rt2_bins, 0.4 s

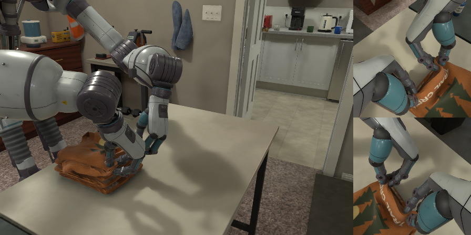R 698 -276 95, -58 6 -82, 74 47 -48, 0, tips 20 50 152, 36 66 154, 5 71 155. L 698 -160 96, -58 -6 -81, -73 48 49, 0, tips 24 -53 152, 29 -72 155, 7 -67 152. Base. Camera 1139 -802 515, -40 83 -39, 90 44 1

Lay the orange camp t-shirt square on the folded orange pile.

0 129 128 128 128 128 128 255 128 128 128 128 128 128 128 128 128 128 128 127 127 127 129 255 128 128 128 128 128 128 128 128 128 128 128 128
